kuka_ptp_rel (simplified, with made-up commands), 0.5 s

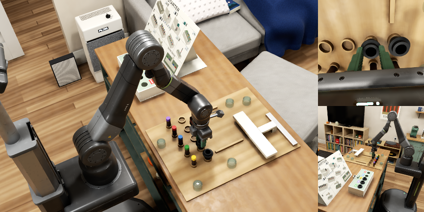R joints -1 44 100 0 36 2, 496 -57 65, 0 0 -100, -2 -100 0, 32. Torso joints 506. Base. Camera 7 -916 1432, 23 62 -75, 90 -43 -8

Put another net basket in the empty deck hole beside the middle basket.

PTP_REL {A1 -6.32, A2 -7.24, A3 0.67, A4 -0.05, A5 6.57, A6 6.38}
GRIP(0.0)
